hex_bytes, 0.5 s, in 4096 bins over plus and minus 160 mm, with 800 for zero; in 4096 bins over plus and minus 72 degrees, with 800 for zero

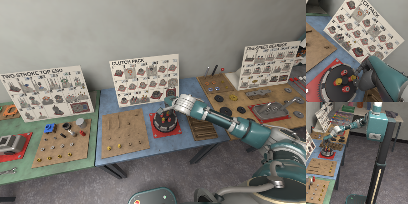R 84 620 403, 0 100 1, -30 -1 95, 4, tips 10 33 124, 16 58 125, 7 45 63, -10 42 56, -22 41 51. Base. Head -11 53. Camera 1528, 0 80 60, 100 0 0

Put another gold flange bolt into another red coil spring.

7FA8057C5800800800E8283A7D58017F283D8007F47F28638037EE86E8057E8851800800800800800
